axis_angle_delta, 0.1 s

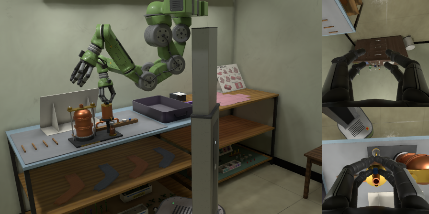R 507 20 1022, -20 13 -97, 59 81 -1, 0, tips 18 -7 145, 18 5 145, -18 13 146, -18 -13 146. L 373 493 1240, 40 41 -82, -71 71 0, 45, tips 18 31 146, 18 -31 147, -18 -31 147, -18 31 146. Base. Camera -436 1560 1454, 34 -90 -26, -94 -35 -4

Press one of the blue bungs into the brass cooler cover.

right position: 0.0 0.0 0.0; gripper: 2.3; thumb: 0.0 -1.5 0.1; index: 0.0 1.7 0.1; middle: 0.0 0.9 0.1; ring: 0.0 -0.9 0.1
left position: 0.0 0.0 0.0; rotation: 0.13 0.99 -0.06 0.1; gripper: 4.6; thumb: 0.0 0.1 0.0; index: 0.0 0.0 0.0; middle: 0.0 0.0 0.0; ring: 0.0 0.0 0.0
base: 0.0 0.0 0.0
